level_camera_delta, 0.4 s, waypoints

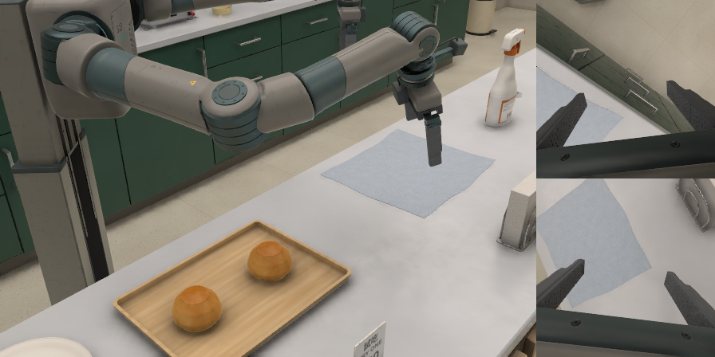R 304 510 1067, 24 91 34, 15 32 -94, 128. L 204 510 1552, 0 100 0, 0 0 100, 128. Camera 703, -2 49 87, 100 4 0

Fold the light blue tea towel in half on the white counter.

R488498498479503517500 L500500500
